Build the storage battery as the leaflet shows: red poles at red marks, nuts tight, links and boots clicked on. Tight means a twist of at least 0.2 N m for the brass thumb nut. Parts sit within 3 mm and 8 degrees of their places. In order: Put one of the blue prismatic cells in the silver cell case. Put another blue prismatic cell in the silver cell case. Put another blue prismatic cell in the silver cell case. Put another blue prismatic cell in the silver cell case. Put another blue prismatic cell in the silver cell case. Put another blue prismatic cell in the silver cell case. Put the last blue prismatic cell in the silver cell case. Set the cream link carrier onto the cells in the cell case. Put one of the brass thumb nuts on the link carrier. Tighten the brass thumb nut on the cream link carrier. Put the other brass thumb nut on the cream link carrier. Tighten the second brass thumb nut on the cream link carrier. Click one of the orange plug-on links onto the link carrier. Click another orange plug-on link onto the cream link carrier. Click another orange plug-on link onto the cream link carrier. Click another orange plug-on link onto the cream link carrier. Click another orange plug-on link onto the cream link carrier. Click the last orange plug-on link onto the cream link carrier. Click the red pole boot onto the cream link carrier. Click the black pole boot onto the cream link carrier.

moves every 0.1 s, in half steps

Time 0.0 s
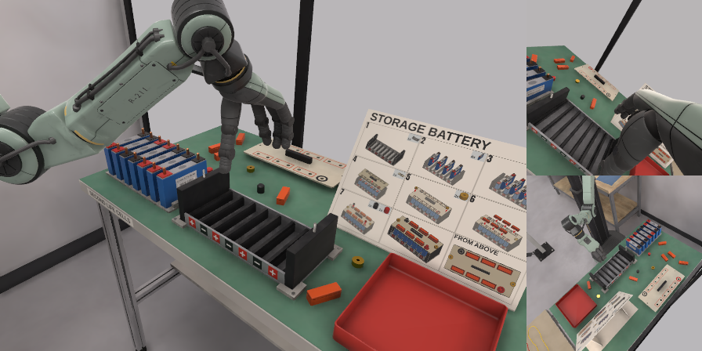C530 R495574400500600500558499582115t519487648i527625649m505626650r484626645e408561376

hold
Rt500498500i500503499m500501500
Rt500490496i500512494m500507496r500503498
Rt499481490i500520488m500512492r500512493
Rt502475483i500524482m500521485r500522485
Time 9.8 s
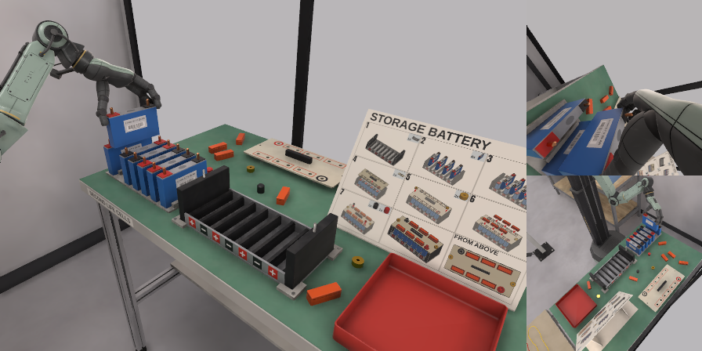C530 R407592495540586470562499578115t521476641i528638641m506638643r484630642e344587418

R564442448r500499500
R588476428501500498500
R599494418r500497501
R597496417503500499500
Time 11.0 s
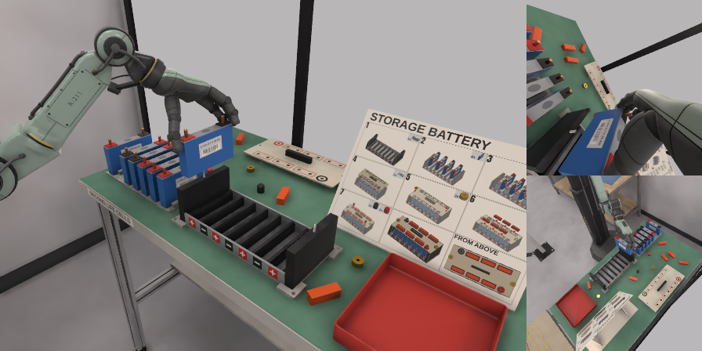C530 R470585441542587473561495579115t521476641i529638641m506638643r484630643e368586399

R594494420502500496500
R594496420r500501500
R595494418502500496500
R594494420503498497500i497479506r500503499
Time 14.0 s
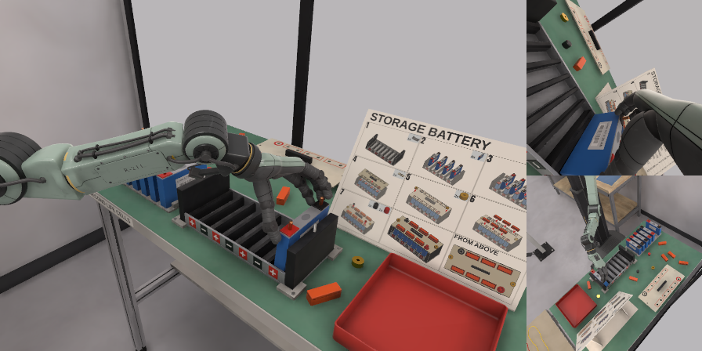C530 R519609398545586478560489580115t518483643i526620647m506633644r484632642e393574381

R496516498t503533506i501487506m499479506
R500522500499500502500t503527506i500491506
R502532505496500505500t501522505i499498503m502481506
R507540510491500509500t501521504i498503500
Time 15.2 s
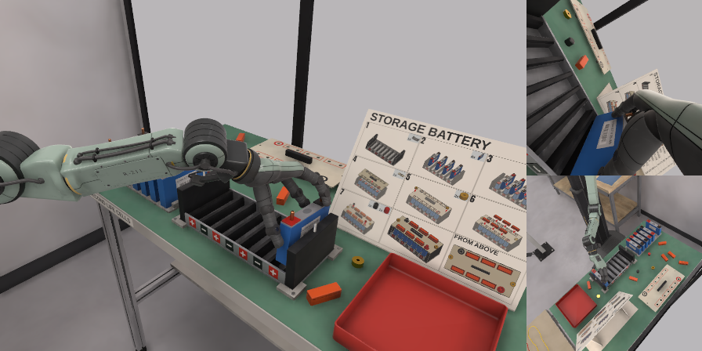C530 R520612400548585477559488580115t518485646i529613653m495640644r483620646e393574382

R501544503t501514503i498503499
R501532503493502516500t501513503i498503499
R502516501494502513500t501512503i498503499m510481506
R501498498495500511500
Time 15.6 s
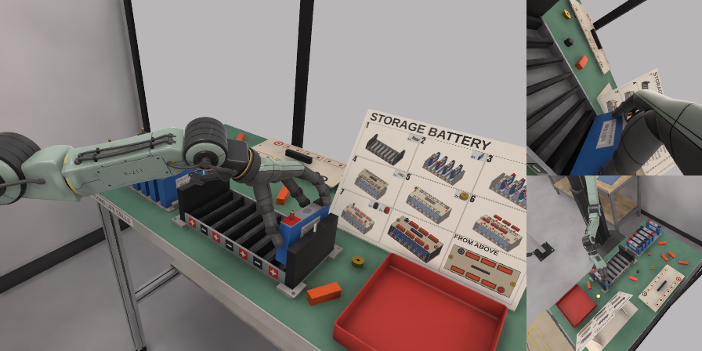C530 R520611399547585478559488580115t519485646i530614652m496640645r483620646e393575382

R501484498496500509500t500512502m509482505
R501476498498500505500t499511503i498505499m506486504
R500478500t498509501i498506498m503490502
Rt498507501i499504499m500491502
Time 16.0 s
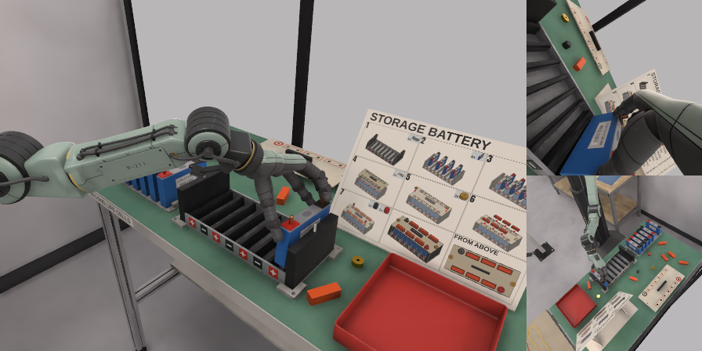C530 R520607399545586478559490581115t521485646i528617651m504632648r484620646e394574382

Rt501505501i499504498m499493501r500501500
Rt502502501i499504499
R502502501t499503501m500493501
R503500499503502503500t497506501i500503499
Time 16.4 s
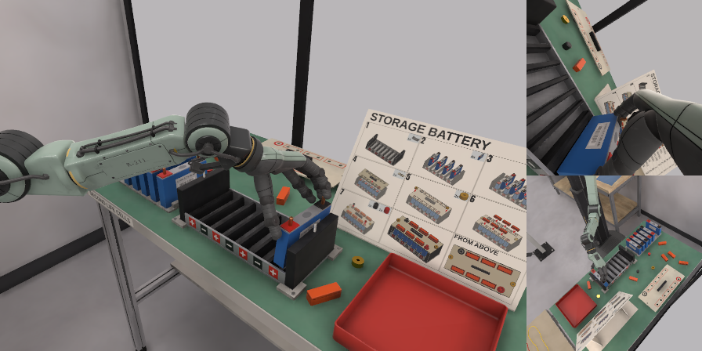C530 R520607399545586477558491581115t522483646i527621650m505628649r484620646e394573382

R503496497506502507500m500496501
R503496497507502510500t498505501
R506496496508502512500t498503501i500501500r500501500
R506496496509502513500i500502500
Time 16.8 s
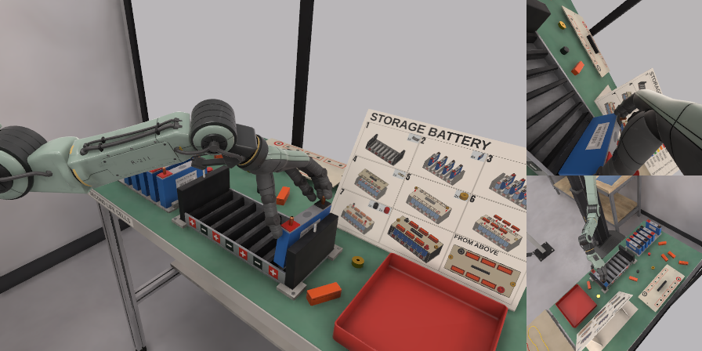C530 R520606399539590482559491580115t521484646i527622650m507628649r484621646e398571380

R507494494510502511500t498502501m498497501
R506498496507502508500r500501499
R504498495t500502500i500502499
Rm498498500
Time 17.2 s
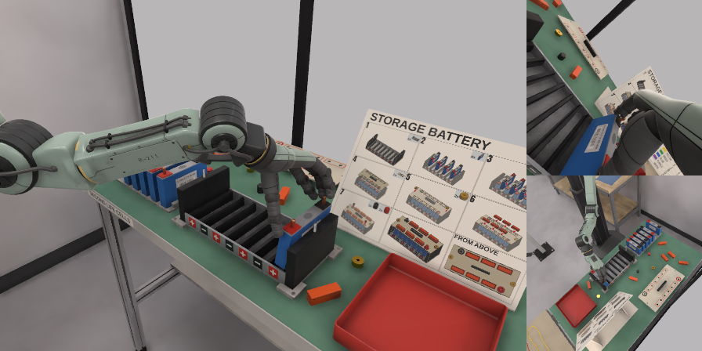C530 R520605399535593486559490580115t520481645i527622650m507627649r483622646e401568379

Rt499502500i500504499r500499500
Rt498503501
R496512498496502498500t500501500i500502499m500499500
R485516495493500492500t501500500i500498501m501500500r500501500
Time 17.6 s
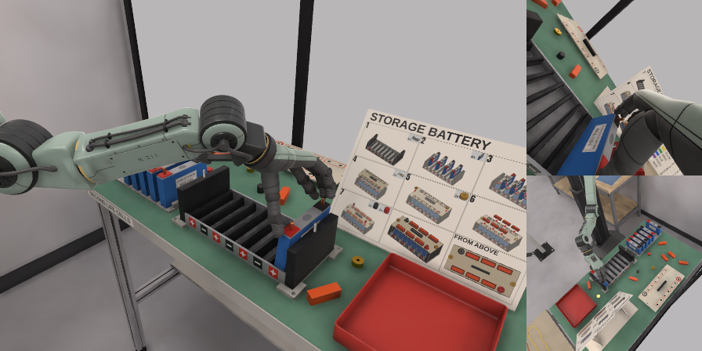C530 R521604398535593486560490579115t520482645i527623650m506628649r483621645e401568379

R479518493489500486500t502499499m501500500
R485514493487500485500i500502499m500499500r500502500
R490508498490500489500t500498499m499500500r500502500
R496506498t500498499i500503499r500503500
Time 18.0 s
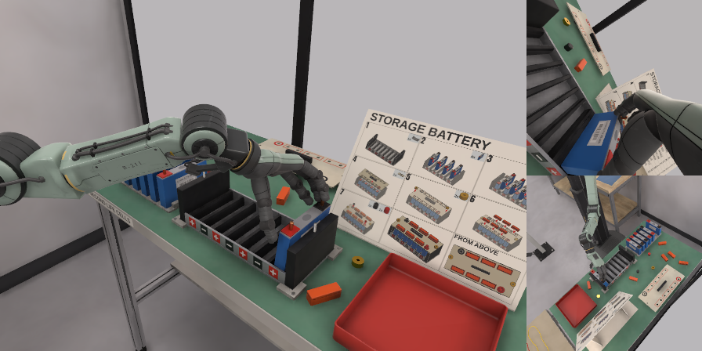C530 R518607397544587478558491581115t521480644i527621650m507631648r483623645e393574380

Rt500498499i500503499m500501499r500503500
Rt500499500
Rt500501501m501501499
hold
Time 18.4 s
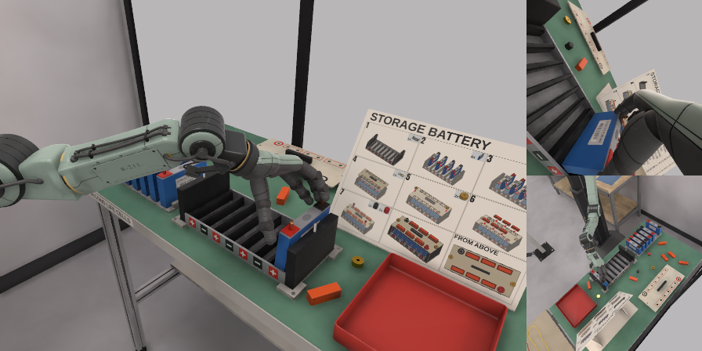C530 R518607397545587478558491581115t521479643i527624649m507632647r483626645e393575380

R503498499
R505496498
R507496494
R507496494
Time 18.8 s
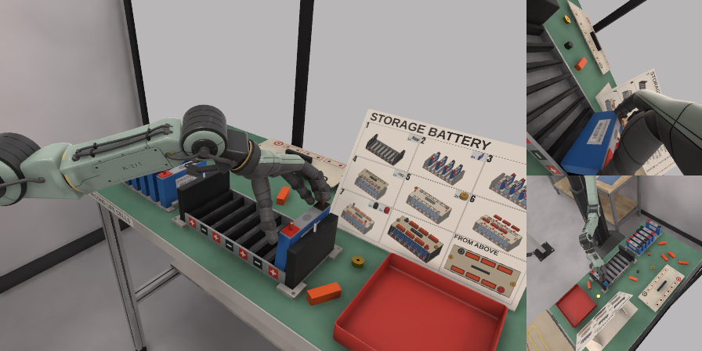C530 R518607396544587477558491581115t521480644i527624649m508632647r483626645e394574380

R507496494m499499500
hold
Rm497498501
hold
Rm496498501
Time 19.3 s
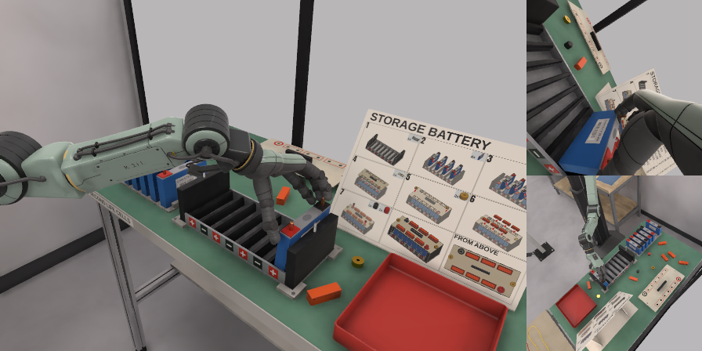C530 R519606396544587478558491581115t521480644i527624649m509633647r483626645e395573380

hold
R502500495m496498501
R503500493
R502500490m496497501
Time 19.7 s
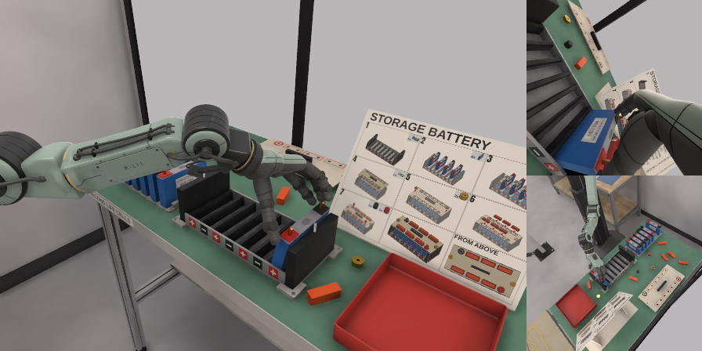C530 R519606395545587477558491581115t521480644i527624649m507632647r483626645e395573380

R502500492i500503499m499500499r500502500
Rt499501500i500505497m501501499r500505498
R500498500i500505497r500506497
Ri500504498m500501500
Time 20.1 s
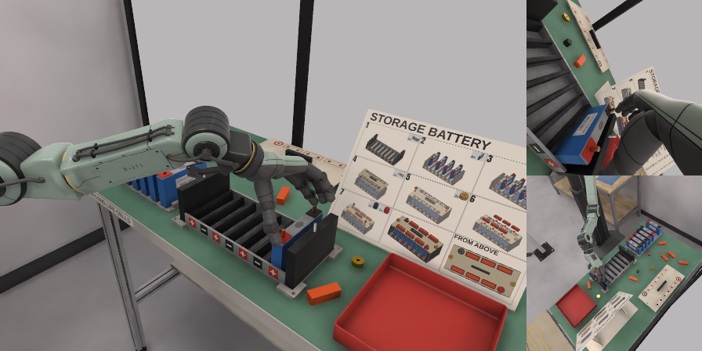C530 R519606394544587477559491581115t520481644i527628647m506631647r483630644e395573379

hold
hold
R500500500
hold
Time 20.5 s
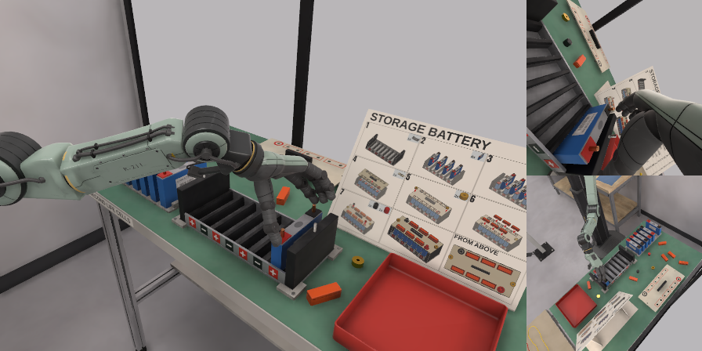C530 R519606394544587477559491581115t520481644i527631646m505632647r483632642e395573379

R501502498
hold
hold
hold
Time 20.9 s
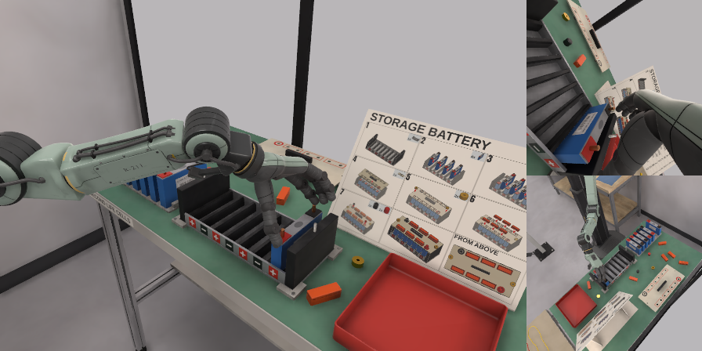C530 R520607394544587477559491581115t520481644i527631646m505632647r483632642e395573379

R500488500t500497498i500504498m500503498r501503497
R499478502t500494497i500506496m500506496r501506496
R499474502t500495497
R500478500i500503498r500503498
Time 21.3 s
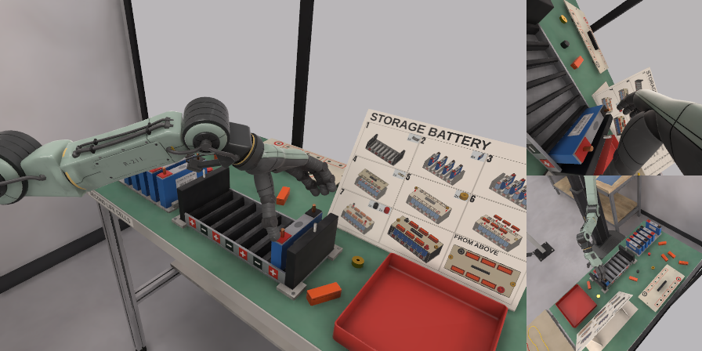C530 R520602394545587477559491581115t520476641i527636642m505637643r484638639e395573379

R500486500m500501499
R500496500
hold
hold
R489500510
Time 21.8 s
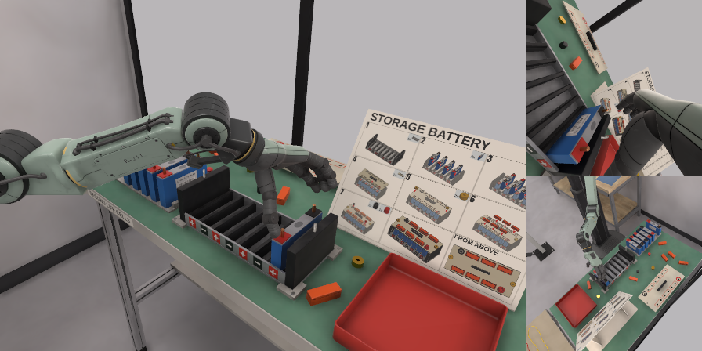C530 R520601394544587477559491581115t520475641i527637642m505638643r484638638e396572379

R471500524t499498499i500501499m500501499r500501499
R449500545497502501500
R432500561i500502499m500501499r500501499
R421500572t500499499m500501499r500501499
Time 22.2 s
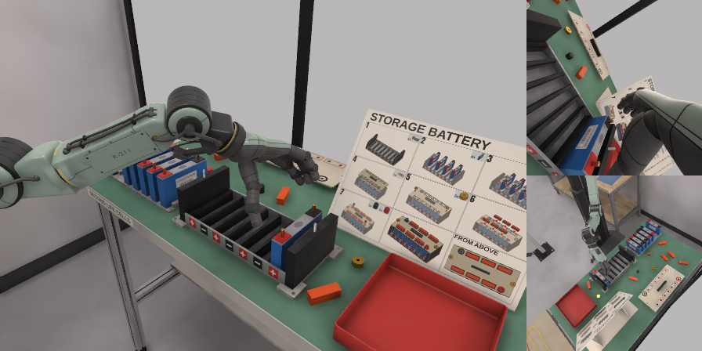C530 R509601403544587476559492580115t519474640i527638641m505639642r484639637e388578383

R414502577497502501500t500499499i500502499m500502499r500502499
R411502580t500499499i500501499
R411502580497500503500t500498499i500501499
R412504581t500498499i500501499m500501499r500501499
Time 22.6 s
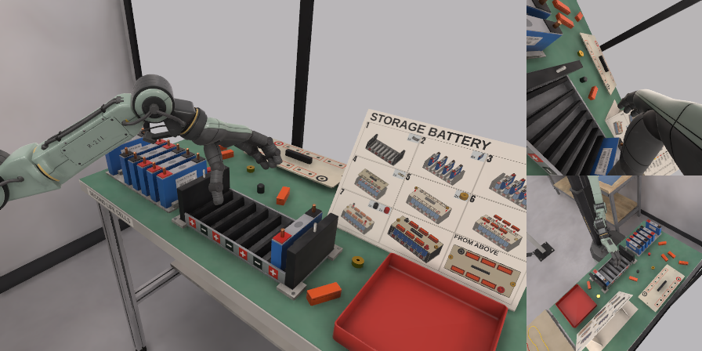C530 R490601420543586474560494580115t519472639i527640640m505641641r484641636e373586390

R412504581498502504500i500501499m500501499r500501499
R413500579t500499499i500502499m500502499r500502499
R413498579497500501500t500498499i500502499m500502499r500502499
R413500579497500501500i500502499m500502499r500502499
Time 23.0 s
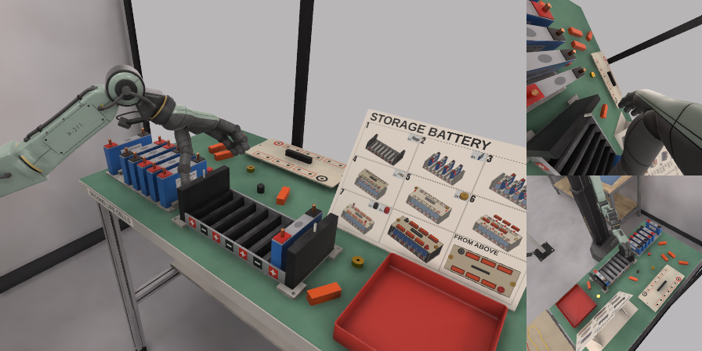C530 R471601438543586473561495579115t519471638i527642639m505642640r484643635e361590394

R411504578498502504500i500501499m500501499
R414504577498502504500t500498499i500501498m500501498r500501499
R416506578i500501499m500501499
R414510577499500502500t500498499i500502499m500502499r500502498
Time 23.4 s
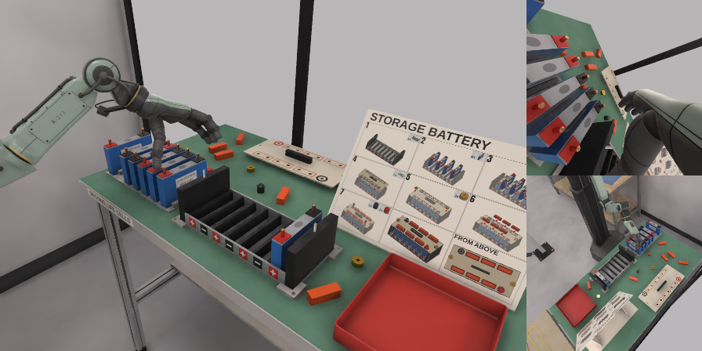C530 R451602456541586471562497579115t520468637i527643637m505644638r484644634e353591398

R415516575497500503500t500498499i500502499m500502499
R420524569i500501499
R432532561499502502500i500501499
R455534541m500500499
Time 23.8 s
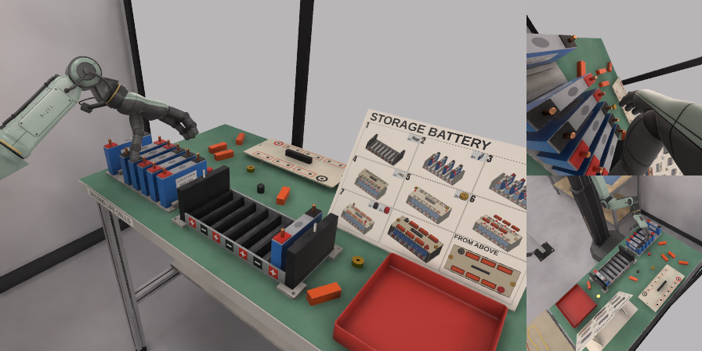C530 R434608472540586469563499578115t519467636i527645636m505646637r484646632e347592401

R479530521
R495518506
hold
hold
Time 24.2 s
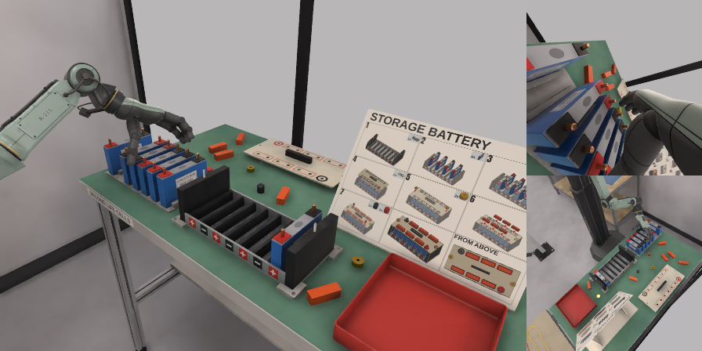C530 R431612474540586469563499578115t519467636i527645636m505646636r484646632e346592401

hold
R497514501499498502500
R497530501
R500534500
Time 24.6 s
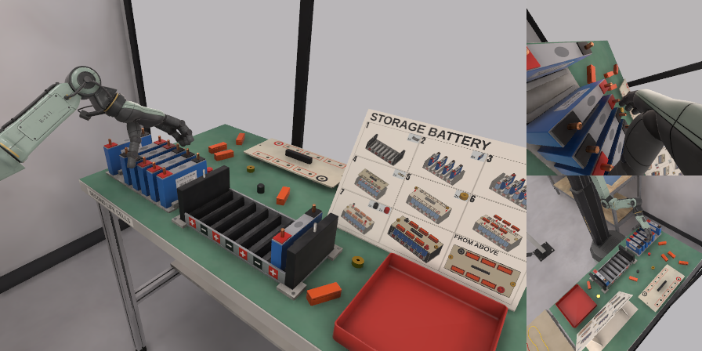C530 R431615475539586469562500578115t519467636i527646636m505646636r484646632e345592400

R500530500
R500518500
hold
hold
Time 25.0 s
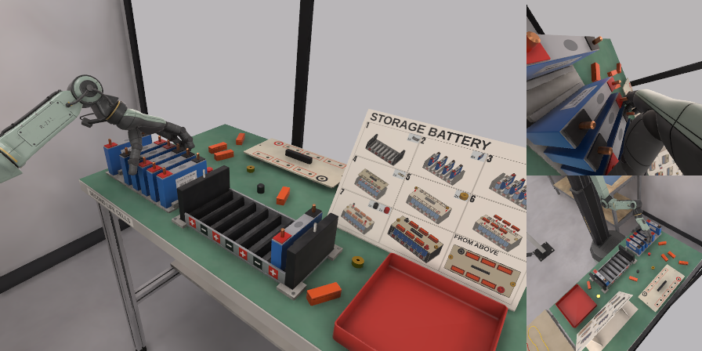C530 R431619474539586469562500578115t519467636i527646635m505646636r484646632e345593399

Rt500502501i500499501m500499502r500498502
Rt500506503m500495504r500495504
Rt500509505m500492506r500492506
Rt500507505m500490507r500490507
Rt500497498i500497501m500500499r500496502
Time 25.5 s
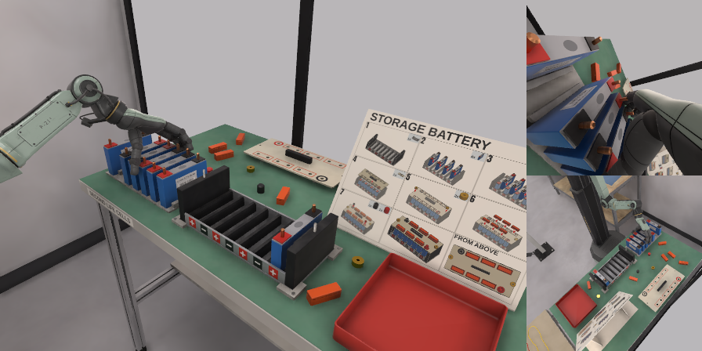C530 R431619474539587469562500578115t519471639i527645636m505641642r484638639e345593399

Rt501500500i500494503m500499499
Rt501503500i500494503m500498499r500501499
Rt500506502i500495503m500497501r500500501
Rt500506502i500495503m500496502r500499502
R498502499500498500500t500506503i501494504m500495502r500498502
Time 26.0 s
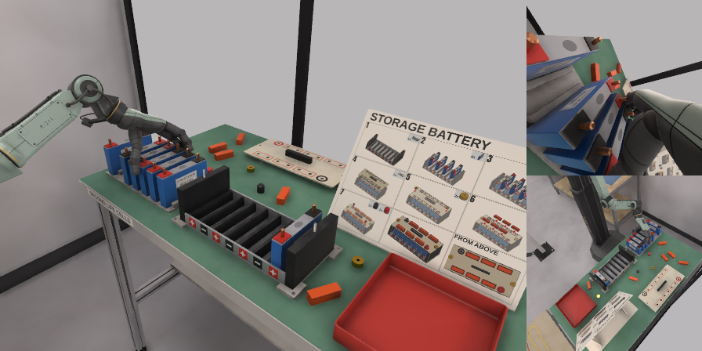C530 R431619475539587469562500578115t520474639i526641638m505640641r484637640e345593399

Rt500506503i501493504r500498501
R501500498500500500500t500508503i501492504m500494502r500498501
R501498498t500508503
R499490497t500509503i500492503m500494502
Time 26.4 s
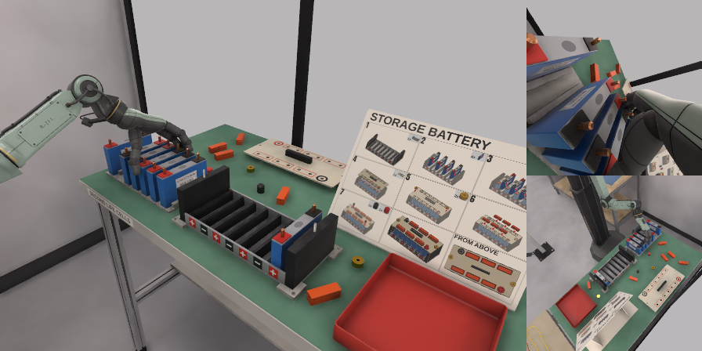C530 R431619475539587470562499579115t520475640i527640640m505639642r484635641e345593399

R498480499t499510504i500492504
R500460500
R500444500t498513504i499491504m500493502r500498501
R502438501t499514504i499491503m500495502
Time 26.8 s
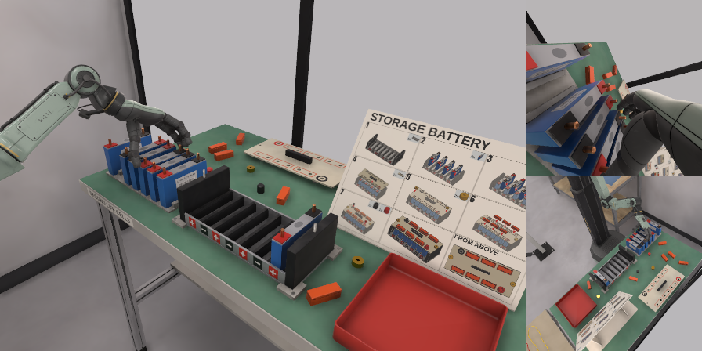C530 R431611474540587470562499579115t519483643i527633643m505633643r484634642e346592400

R502442501t501508503i500495502m500497502r500498501
R501452503t501505502i500496502m500498501
R499466502t500488498i500506499m500502501r500497502
R500482500t500490499i500504501m500500503r500496502
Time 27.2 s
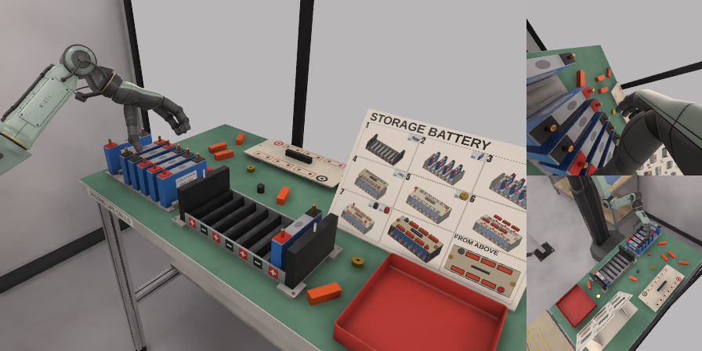C530 R431600475540587470562499579115t520489646i527629645m505631645r484631643e349591404

R500494500t500496501i500502501m500499503
Rt500504503i500495503m500495503
Rt500509503i500493503m500496501
R500502500t500515503i500490503m500495500
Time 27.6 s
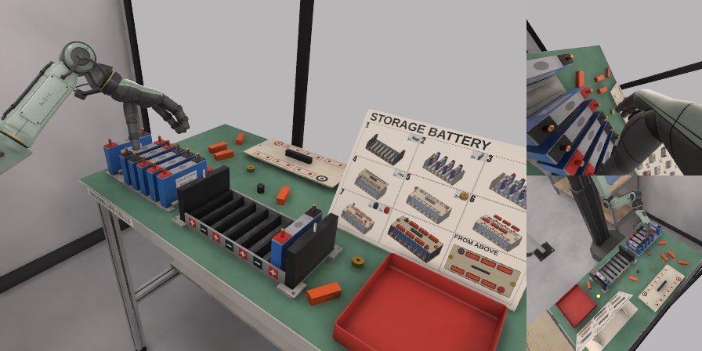C530 R431600475540587470562499579115t520486647i527628647m505628649r484628644e349591405

R498514499t500508501i500495501m500498499r500501500
R498526499500502500500t500497499i500501500m500501500
R500536500500504500500t500485495i500510496m500508498r500505497
R500540500t500491498i500499501m500496502r500494501
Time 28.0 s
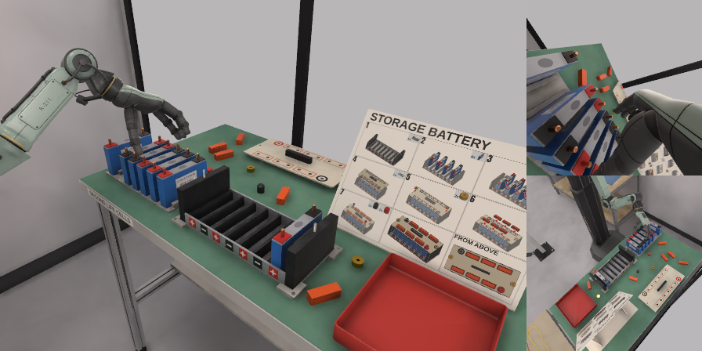C530 R431605475539587469563499578115t519488647i527627648m505629648r484630644e348591403

R500538500500502500500t500499501i500498501m500497502r500496502
R500530500500502500500t500500501i501500500m500501500r500500501
R500518500t500496497i500507496m500508496r500507497
Rt500490494i501512493m500510494r500510494
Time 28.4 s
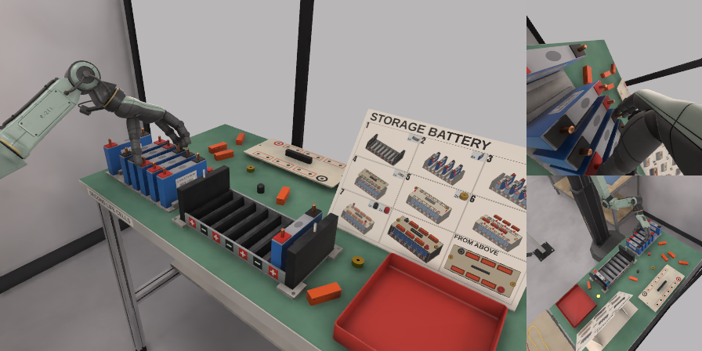C530 R431611475539587468564499577115t519484647i527627648m505628649r484628645e346592401

Rt500489493i501514491m500510493r500511493
Rt504488494i501515489m500510493r500511492
Rt501491495m500510493r500509493
Rt498494496i500504497r500506495
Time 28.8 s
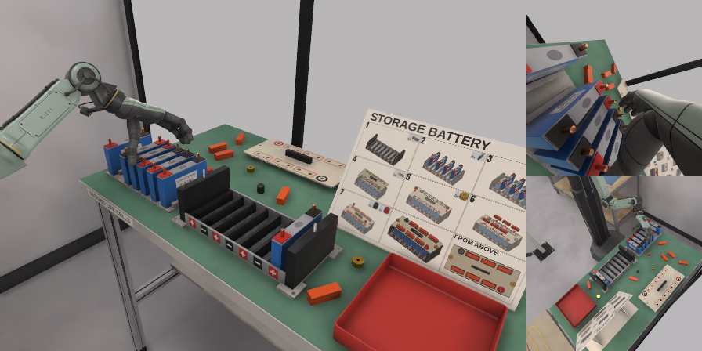C530 R431612475538587468564500577115t522469638i528646635m505643639r484643634e346592401

R498500499t497497497
R500512500
R501528498501502498500
R501534498
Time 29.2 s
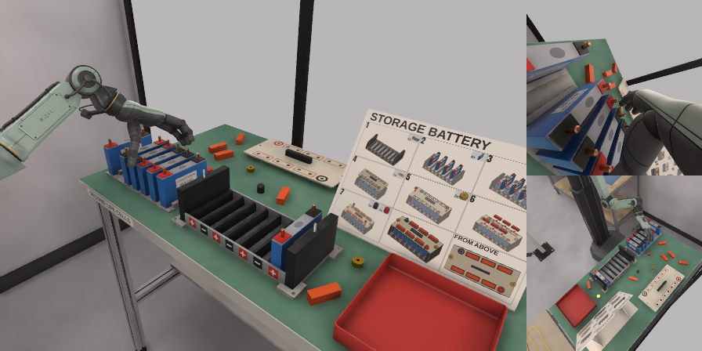C530 R431615475539587468565499576115t518467636i528646635m505646636r484646632e346592400

R500530500
R498518499
R498506499
hold
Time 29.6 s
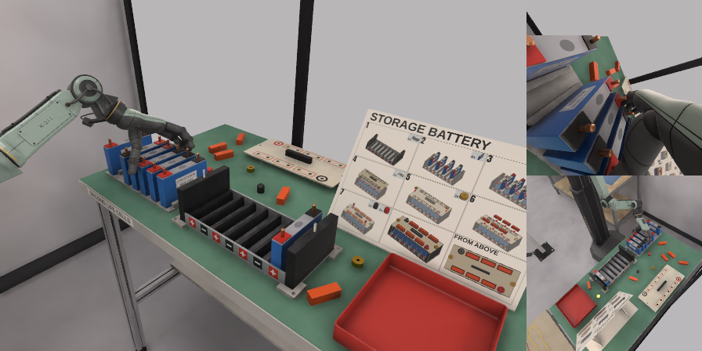C530 R431619474539587468565499576115t518467636i528646635m505646636r484646632e345593399

Rt502501500i500498501m500498501r500499501
Rt502505502i500495504m500494504r500495504
Rt502508505i500492507m500491507r500492506
Rt502510506i500490507m500490507r500490507
Rt500510506i500500499m500501499r500490507
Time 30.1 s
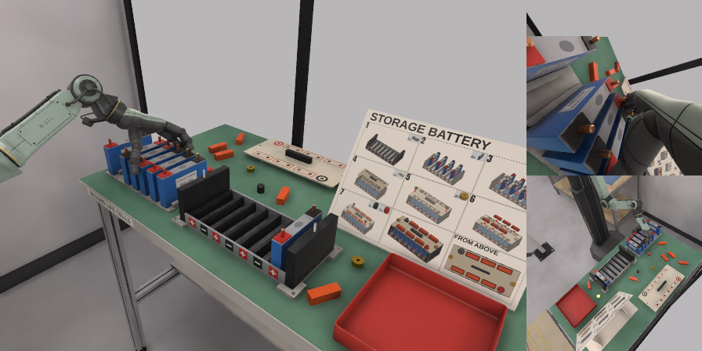C530 R431619475539587469565498576115t519472639i528641640m505640642r484638638e345593399

Rt501511505i499493502m500498499r500497502
Rt502523507i499485505m500493500r500497501
Rt502517505i499486506
Rt501517505i499485506m500490503r500496501
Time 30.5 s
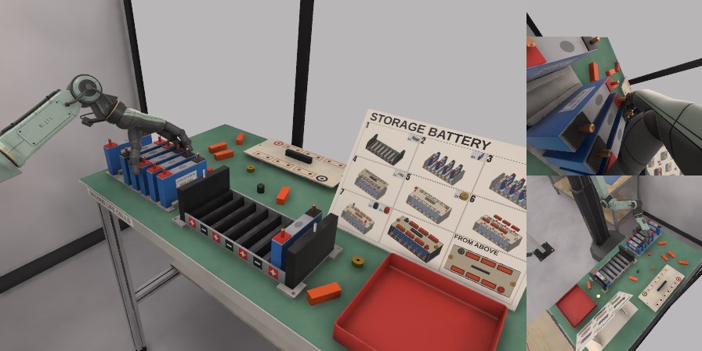C530 R431619475539587469564498577115t520477641i527640640m505640641r484635640e345593399

Rt500517505i499484506
Rt500518505i499484506
Rt500519505i500483506
R501502498t500520506m501490503
R501500498
R501498498t500521506i499482506r500497501
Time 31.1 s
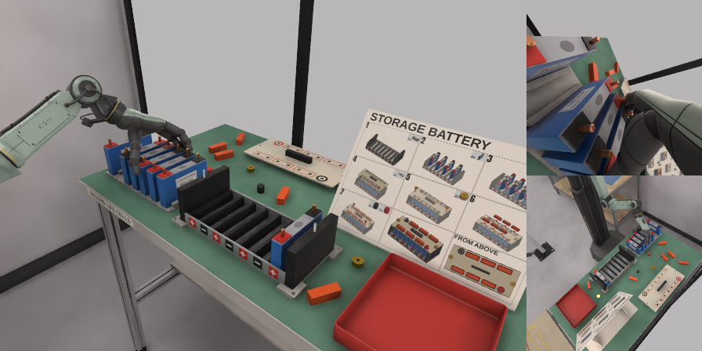C530 R431619475540587470564498577115t520477641i528640640m505639642r484634640e344593399

R501490498t500522506m501489502
R501480498t499523507i499481507
R500462500t498525507
R499444502
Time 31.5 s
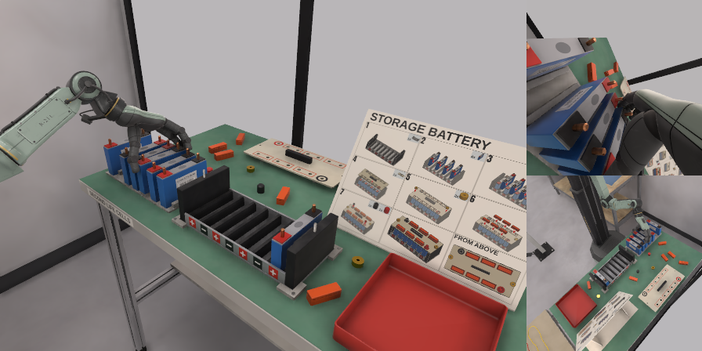C530 R431615474539587469564499577115t521476641i529639641m506638642r484631641e345593400

R498430504t498527507i498480506m499489502
R497430503t498528507r500499501
R499444502t498529507m500488503
R500460500t499530507i498479507r500499501
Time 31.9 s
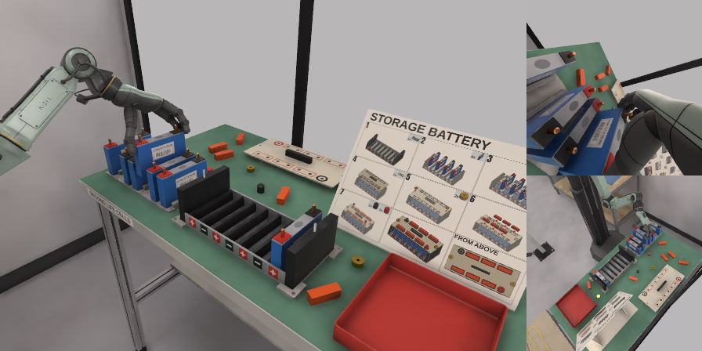C530 R431602475539587469565499576115t520477641i529639641m505638642r484631642e348591404

R500476500t499531507i498478507r500498501
hold
hold
Rt497530507m500487503r500501500
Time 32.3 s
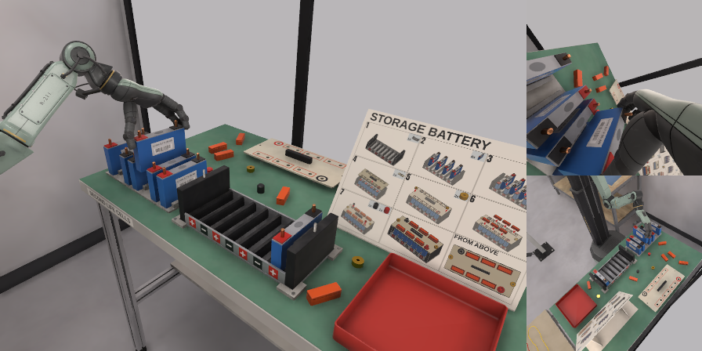C530 R431600475539587468565499576115t521477641i529639641m506639642r484629643e349590405

hold
R498488499
R498474499m501487502r500502499
R502452495
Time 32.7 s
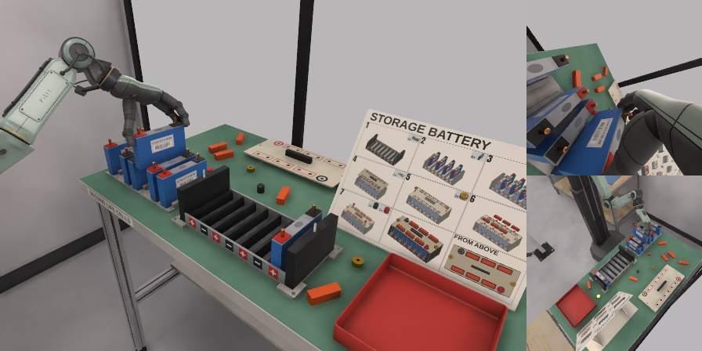C530 R431596474539587468565499576115t520477642i529639641m506639642r484631642e350590406

R515426487
R536424470500498500500r500498501
R563454445501498498500
R582482426
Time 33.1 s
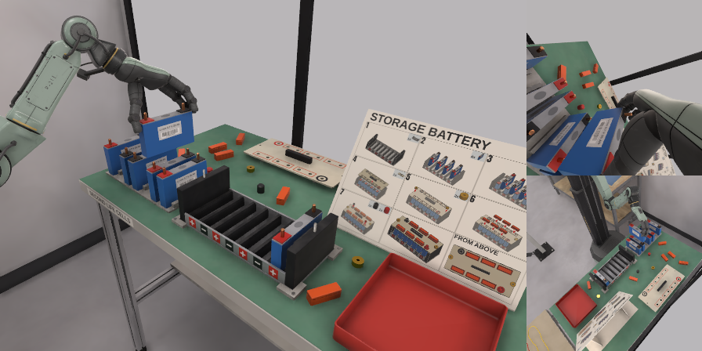C530 R439585468540586469564498577115t521477641i529639641m506638642r484630643e356588409

R589492420503498499500r500502499
R588492424503498497500
R586492427502498496500
R586492427502498496500t497530506r500498501
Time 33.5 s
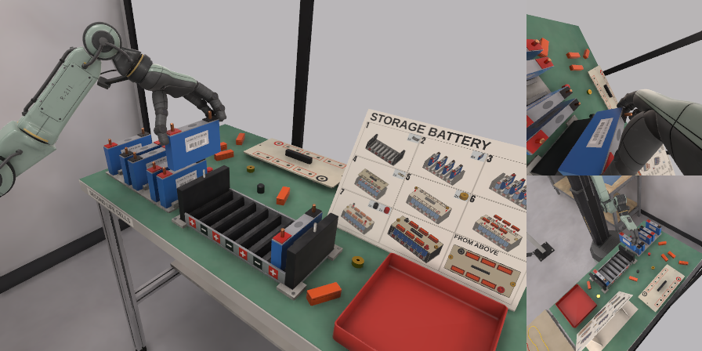C530 R461584448541587472562496578115t520477641i529639641m506639642r484632642e364587402

R589494426502498496500
R590498424502498496500
R588496424503498497500i497477507m501486503r500502499
R586498423
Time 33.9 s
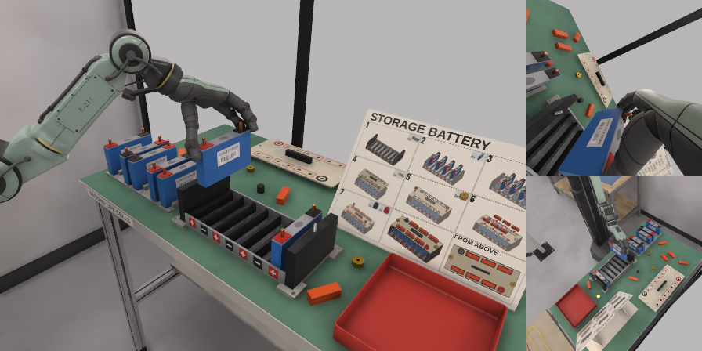C530 R482584431542587474561494579115t520478641i529639641m506639642r484631642e374584396

R585500425502498496500
R581516429502498496500t498529507r500498501
R576540436503498497500
R560562450
